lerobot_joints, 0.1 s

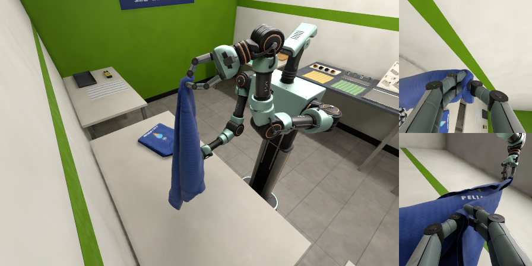R joints 10 -8 75 133 -64 -110, 579 -44 1188, 47 59 66, -23 -64 73, 0, tips 0 -6 146, 12 5 147, -12 4 147. L joints 94 -17 77 9 -105 152, 644 17 1656, 81 -41 -42, 13 -58 81, 0, tips 0 7 146, 12 -6 148, -12 -6 148. Torso joints 849. Base. Camera 912 438 1895, -44 -61 -67, -81 59 0
{"right_j1.pos": 10.0, "right_j2.pos": -7.5, "right_j3.pos": 75.1, "right_j4.pos": 133.3, "right_j5.pos": -64.5, "right_j6.pos": -110.5, "right_grip.pos": 0, "right_thumb_x.pos": 0.0, "right_thumb_y.pos": -5.5, "right_thumb_z.pos": 146.1, "right_index_x.pos": 11.5, "right_index_y.pos": 4.6, "right_index_z.pos": 147.5, "right_middle_x.pos": -11.5, "right_middle_y.pos": 4.4, "right_middle_z.pos": 147.0, "left_j1.pos": 93.7, "left_j2.pos": -17.3, "left_j3.pos": 77.2, "left_j4.pos": 9.3, "left_j5.pos": -105.2, "left_j6.pos": 152.2, "left_grip.pos": 0, "left_thumb_x.pos": 0.0, "left_thumb_y.pos": 6.9, "left_thumb_z.pos": 146.4, "left_index_x.pos": 11.5, "left_index_y.pos": -5.7, "left_index_z.pos": 147.7, "left_middle_x.pos": -11.5, "left_middle_y.pos": -6.2, "left_middle_z.pos": 147.6, "t1.pos": 849.5, "forward.pos": 0.0, "left.pos": 0.0, "turn_left.pos": 0.0}

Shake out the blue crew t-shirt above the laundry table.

{"right_j1.pos": 7.0, "right_j2.pos": -5.9, "right_j3.pos": 82.3, "right_j4.pos": 131.9, "right_j5.pos": -59.5, "right_j6.pos": -101.1, "right_grip.pos": 0, "right_thumb_x.pos": 0.0, "right_thumb_y.pos": 25.7, "right_thumb_z.pos": 125.1, "right_index_x.pos": 11.5, "right_index_y.pos": -21.2, "right_index_z.pos": 132.3, "right_middle_x.pos": -11.5, "right_middle_y.pos": -20.3, "right_middle_z.pos": 133.0, "left_j1.pos": 92.5, "left_j2.pos": -15.4, "left_j3.pos": 80.1, "left_j4.pos": 10.7, "left_j5.pos": -105.3, "left_j6.pos": 147.5, "left_grip.pos": 0, "left_thumb_x.pos": 0.0, "left_thumb_y.pos": -25.9, "left_thumb_z.pos": 125.2, "left_index_x.pos": 11.5, "left_index_y.pos": 19.8, "left_index_z.pos": 133.2, "left_middle_x.pos": -11.5, "left_middle_y.pos": 19.5, "left_middle_z.pos": 132.9, "t1.pos": 849.5, "forward.pos": 0.0, "left.pos": 0.0, "turn_left.pos": 0.0}
